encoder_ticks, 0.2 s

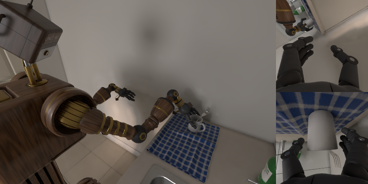R joints 42 27 73 -20 -95 -33, 656 -616 983, 15 -69 -71, 98 21 0, 103, tips 0 -61 145, 23 60 147, 0 60 147, -23 60 147. L joints 36 -11 71 -118 85 79, 665 -77 982, 13 -95 -28, 48 30 -82, 49, tips 0 34 145, 23 -33 147, 0 -32 147, -23 -33 147. Torso joints 729. Camera -137 -731 1569, 72 53 -45, 59 -81 -2
2524,2350,2879,1823,965,1677,103,0,-61,145,23,60,147,0,60,147,-23,60,147,2454,1928,2861,710,3012,2945,49,0,34,145,23,-33,147,0,-32,147,-23,-33,147,729

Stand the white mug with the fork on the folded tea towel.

2525,2350,2883,1822,961,1676,104,0,-62,145,23,60,147,0,60,147,-23,60,147,2454,1928,2861,711,3012,2945,49,0,34,145,23,-33,147,0,-33,147,-23,-33,147,729
